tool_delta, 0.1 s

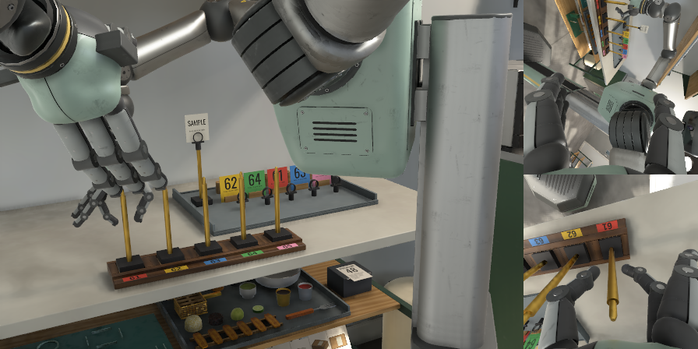R -304 390 1102, 0 100 0, -96 0 -28, 32, tips 0 -25 145, 23 98 133, 0 24 147, -23 102 129. L -133 77 530, 18 47 86, -9 -87 49, 126, tips 0 76 145, 23 -74 147, 0 -74 147, -23 -74 147. Base. Camera 527, -1 27 96, 100 3 0

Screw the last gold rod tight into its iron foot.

R499501500500500500500t500500500i500505495m500500500r500500500 L500500500i500500500m500500500r500500500 B500500500
